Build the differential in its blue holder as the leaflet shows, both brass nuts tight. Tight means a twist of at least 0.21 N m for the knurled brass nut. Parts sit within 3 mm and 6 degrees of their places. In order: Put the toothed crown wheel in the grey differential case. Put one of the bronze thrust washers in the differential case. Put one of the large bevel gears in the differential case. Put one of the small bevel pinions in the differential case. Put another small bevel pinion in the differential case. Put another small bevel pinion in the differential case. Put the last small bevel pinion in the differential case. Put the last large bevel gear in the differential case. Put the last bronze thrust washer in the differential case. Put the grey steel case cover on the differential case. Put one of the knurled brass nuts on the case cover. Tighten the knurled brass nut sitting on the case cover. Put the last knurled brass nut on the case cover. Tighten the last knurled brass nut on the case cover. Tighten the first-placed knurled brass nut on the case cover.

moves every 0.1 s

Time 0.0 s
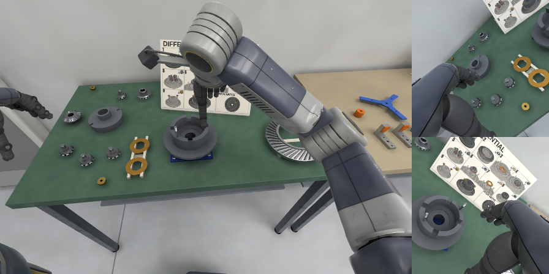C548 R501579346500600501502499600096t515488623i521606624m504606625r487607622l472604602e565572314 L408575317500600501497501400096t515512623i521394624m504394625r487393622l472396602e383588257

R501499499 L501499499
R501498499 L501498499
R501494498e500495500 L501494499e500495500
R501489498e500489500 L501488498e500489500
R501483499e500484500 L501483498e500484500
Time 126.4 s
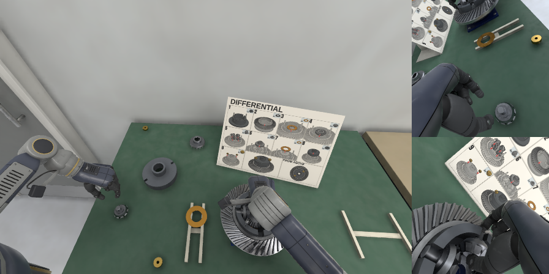C548 R543655320518598502503498600024t515519625i515572625m507545562r490543556l478542550e586631240 L422650317503599487401501485018t515476625i515430625m506457574r490460566l479461560e385595249

Rt500498500i500503500
Rt500497500i500504500
R501501500t500494500i500507500m500500502r500499501l500499501
Rt500493500i500510500m500499506r500500503l501497503
R500500499t500496500i500511500m500498507r500499504l500499504
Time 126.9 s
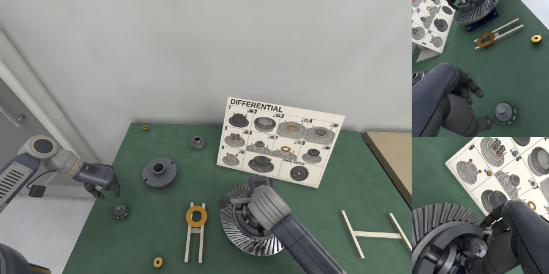C548 R543655320518598501503498600035t515512625i515580625m507544566r490543558l478540552e586631240 L422650317503599487401501485018t515476625i515430625m506457574r490460566l479461560e385595249

R500496499i500509500m500499507r500497505l501498504
R501489499i500501500m500500506r500498506l501499505
R501483499i500497500l501499504
R500477499i500496500e476508500
R500473499m500500501r500500502l500500502e471509503
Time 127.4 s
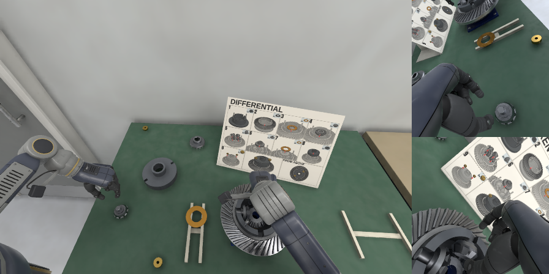C548 R543646320517598501504498600036t515512625i515582625m507543573r490541565l479539558e580633241 L422650317503599487401501485018t515476625i515430625m506457574r490460566l479461560e385595249

R501471499t500501500e476507510
R502470498e491502521
R502472498
R502475499
R501482500
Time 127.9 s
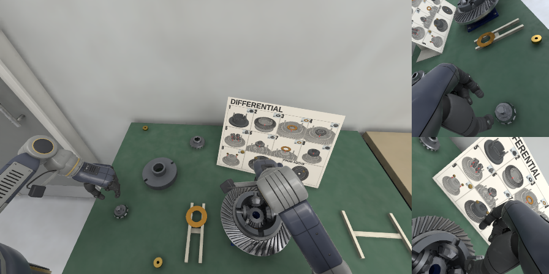C548 R543632320518598501503498600035t515512625i515582625m507543574r490540566l479539559e577633252 L422650317503599487401501485018t515476625i515430625m506457574r490460566l479461560e385595249

hold
hold
R501500498 L500501498
L502511496
L504523494
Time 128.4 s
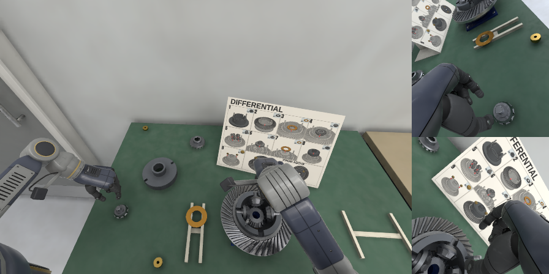C548 R543631320518598501503498600035t515512625i515582625m507543574r490540566l479539559e578632255 L423654316503599487401501485018t515476625i515430625m506457574r490460566l479461560e385596248

L503531494e506511498
L502533495500500500500e506511499
L502529496e507511500
L503522498e506509502
L502512499
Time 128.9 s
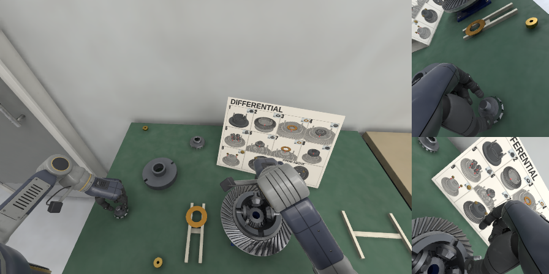C548 R543631320518598501503498600035t515512625i515582625m507543574r490540566l479539559e578632255 L424669314504599487401502485018t515476625i515430625m506457574r490460566l479461560e389602248

hold
hold
hold
Lt500494500i500505500
hold
Lt500494500
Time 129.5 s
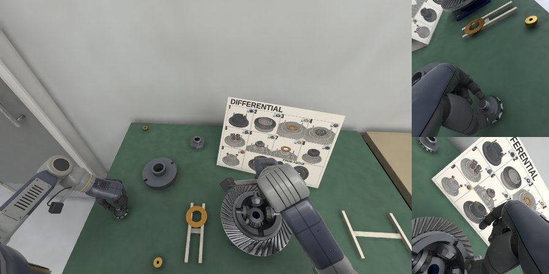C548 R543631320518598501503498600035t515512625i515582625m507543574r490540566l479539559e578632255 L423669314503599487401501485011t515472625i515434625m506457574r490460566l479461560e389603248

Lt500495500i500505500
Lt500495500i500505500
Lt500495500i500505500
Lt500495500i501505500
Lt500498500i500502500
Lt501488496i502513496m500500499r500500499l500500499
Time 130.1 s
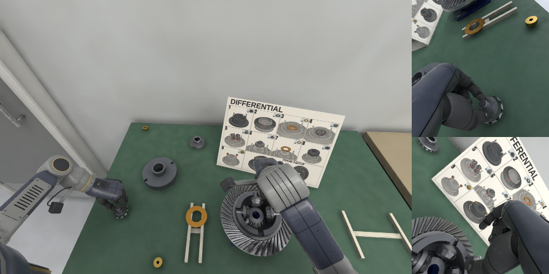C548 R543631320518598501503498600035t515512625i515582625m507543574r490540566l479539559e578632255 L423669314503599487401501485004t515466625i516438626m506457574r490460566l479461560e389603248

Lt502476490i504524490m500500497r500500497l500500497
Lt504468484i506532484l501500497
Lt503469485m500500497r500500497
Lt504469485i505532484m500500497r500500497l501499497
Lm500500497
